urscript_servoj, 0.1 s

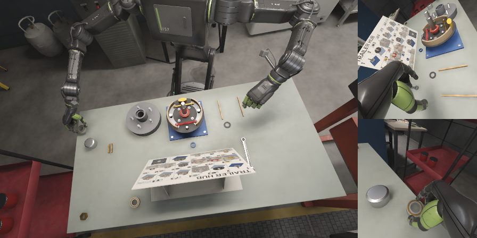R joints 54 60 -68 74 50 -36 72, 611 -427 885, 26 31 -91, 81 -58 3, 25, tips 15 19 124, 15 73 125, 6 45 63, -10 41 57, -22 41 51. L joints 115 111 -112 121 102 -63 -32, 318 405 1015, 1 1 -100, -77 64 0, 35, tips 15 -12 124, 15 -81 125, 6 -43 74, -10 -41 66, -21 -39 60. Torso joints 473. Base. Camera 762 289 1761, -35 -21 -91, -29 95 -11
servoj([0.9367, 1.0414, -1.1886, 1.2964, 0.8698, -0.6202, 1.2557]) # right
rq_move(189) # right
set_thumb([0.015, 0.019, 0.124]) # right
set_index([0.015, 0.073, 0.125]) # right
set_middle([0.006, 0.045, 0.063]) # right
set_ring([-0.010, 0.041, 0.057]) # right
set_little([-0.022, 0.041, 0.051]) # right
servoj([2.0067, 1.9403, -1.9555, 2.1190, 1.7721, -1.1022, -0.5584]) # left
rq_move(162) # left
set_thumb([0.015, -0.012, 0.124]) # left
set_index([0.015, -0.081, 0.125]) # left
set_middle([0.006, -0.043, 0.074]) # left
set_ring([-0.010, -0.041, 0.066]) # left
set_little([-0.021, -0.039, 0.060]) # left
set_torso([0.473])
set_base([0.000, 0.000, 0.0000])

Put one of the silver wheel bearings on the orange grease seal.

servoj([0.9566, 1.0605, -1.1784, 1.3277, 0.8881, -0.6544, 1.2444]) # right
rq_move(229) # right
set_thumb([0.016, 0.033, 0.122]) # right
set_index([0.017, 0.058, 0.123]) # right
set_middle([0.006, 0.045, 0.062]) # right
set_ring([-0.010, 0.043, 0.056]) # right
set_little([-0.021, 0.041, 0.051]) # right
rq_move(161) # left
set_middle([0.006, -0.043, 0.073]) # left
set_ring([-0.010, -0.040, 0.065]) # left
set_base([0.000, 0.000, -0.0001])
